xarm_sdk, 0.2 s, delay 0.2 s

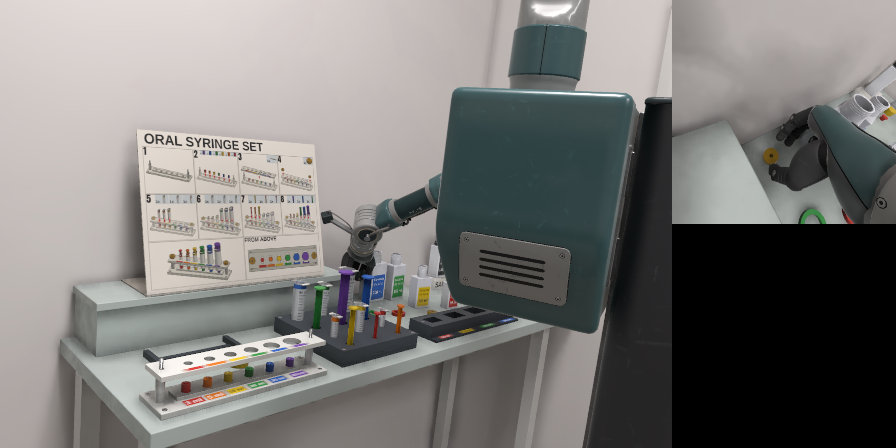R 593 -577 43, 25 8 -96, 32 -95 0, 34, tips 15 23 124, 24 71 125, 6 71 125, -10 40 66, -21 39 59. Base. Camera -87 645 411, 50 -85 -15, -85 -52 10
arm.set_servo_cartesian([592.5, -576.6, 43.3, 179.8, -15.3, 18.5])
arm.set_gripper_position(298)
arm.move_thumb(15.1, 22.5, 124.4)
arm.move_index(23.8, 71.2, 125.5)
arm.move_middle(6.4, 71.3, 125.3)
arm.move_ring(-9.7, 40.0, 65.8)
arm.move_little(-21.2, 39.2, 59.5)
base.move(0.0, 0.0, 0.0)

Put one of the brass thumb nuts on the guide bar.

arm.set_servo_cartesian([600.3, -574.8, 20.8, 179.9, -15.3, 18.5])
arm.set_gripper_position(222)
arm.move_thumb(15.1, 27.5, 124.4)
arm.move_index(23.8, 66.2, 125.5)
arm.move_middle(6.4, 66.3, 125.3)
arm.move_ring(-9.7, 40.0, 66.0)
arm.move_little(-20.7, 39.3, 60.0)
